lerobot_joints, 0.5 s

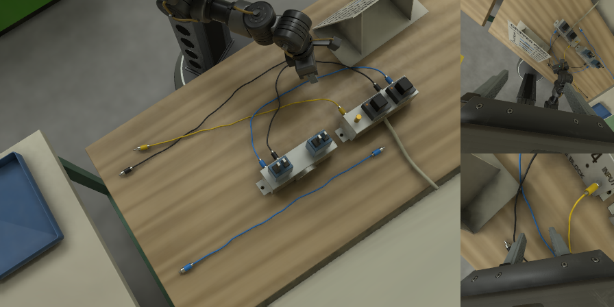R joints -9 -6 -4 114 -1 -88 -34, 406 -179 54, 29 13 -95, 58 -81 6, 46. L joints 147 -3 -122 93 -49 55 -169, 457 1 571, 0 0 -100, 0 -100 0, 110. Torso joints 941. Base. Camera 535 -691 1111, -19 18 -96, 87 48 -8
{"right_j1.pos": -9.3, "right_j2.pos": -6.3, "right_j3.pos": -4.0, "right_j4.pos": 114.2, "right_j5.pos": -0.6, "right_j6.pos": -88.3, "right_j7.pos": -33.7, "right_grip.pos": 42, "left_j1.pos": 147.4, "left_j2.pos": -3.5, "left_j3.pos": -122.1, "left_j4.pos": 93.0, "left_j5.pos": -49.0, "left_j6.pos": 55.4, "left_j7.pos": -169.4, "left_grip.pos": 100, "t1.pos": 941.1, "forward.pos": 0.0, "left.pos": 0.0, "turn_left.pos": 0.0}

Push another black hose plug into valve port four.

{"right_j1.pos": -15.8, "right_j2.pos": -7.8, "right_j3.pos": -7.5, "right_j4.pos": 118.0, "right_j5.pos": 1.0, "right_j6.pos": -93.2, "right_j7.pos": -48.0, "right_grip.pos": 42, "left_j1.pos": 147.5, "left_j2.pos": -3.5, "left_j3.pos": -122.1, "left_j4.pos": 92.9, "left_j5.pos": -49.0, "left_j6.pos": 55.5, "left_j7.pos": -169.4, "left_grip.pos": 100, "t1.pos": 940.8, "forward.pos": -0.1, "left.pos": 0.0, "turn_left.pos": 0.0}
